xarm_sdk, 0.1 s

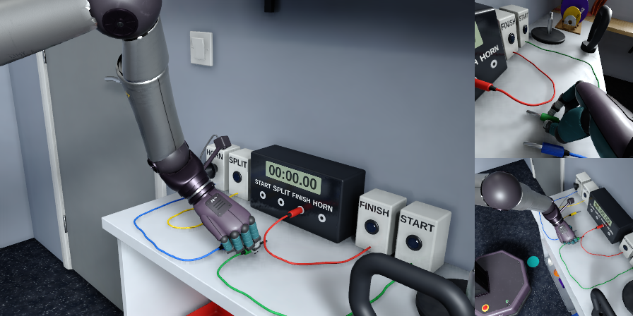R 574 -157 14, 43 3 -90, 7 -100 0, 1, tips 17 35 124, 18 57 125, 7 44 65, -10 41 58, -22 41 53. Camera 72 -801 469, 56 76 -32, 81 -59 0
arm.set_servo_cartesian([573.7, -157.2, 14.1, 179.9, -25.3, 4.1])
arm.set_gripper_position(8)
arm.move_thumb(16.9, 34.6, 124.1)
arm.move_index(17.5, 57.1, 125.4)
arm.move_middle(6.6, 43.8, 65.0)
arm.move_ring(-10.1, 40.9, 57.5)
arm.move_little(-21.5, 40.9, 52.5)

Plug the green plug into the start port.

arm.set_servo_cartesian([574.0, -158.1, 15.3, 179.7, -25.1, 4.2])
arm.set_gripper_position(0)
arm.move_thumb(17.9, 51.6, 118.1)
arm.move_index(19.1, 41.7, 118.6)
arm.move_middle(6.6, 44.8, 63.0)
arm.move_ring(-10.4, 41.2, 57.1)
arm.move_little(-21.5, 41.9, 50.5)
